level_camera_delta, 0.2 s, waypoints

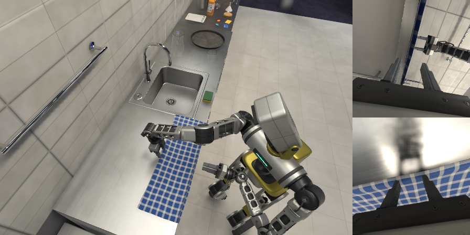R -51 1062 589, 25 97 -8, 31 0 95, 51. L 203 1082 509, -95 2 31, -2 -100 0, 45. Camera 1096, 3 78 63, 100 -3 0

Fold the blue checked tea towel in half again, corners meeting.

R508522498500501500497 L499500500500500500500
